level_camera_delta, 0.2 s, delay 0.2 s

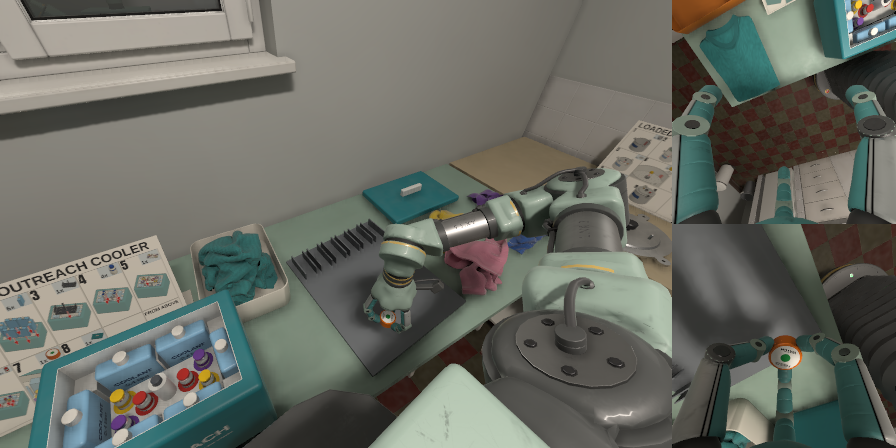R 124 612 364, 0 100 0, -48 0 -88, 29, tips 0 -21 146, 20 12 146, -20 13 146. L -605 189 -66, 0 100 0, 79 0 62, 142, tips 0 82 147, 71 -41 147, -71 -41 147. Base. Head -38 41. Camera 731, 0 66 75, 100 0 0

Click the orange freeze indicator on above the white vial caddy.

R396448462500501500485t500534478i459477464m540476465 L500500499500500500500 B500500500 E501500
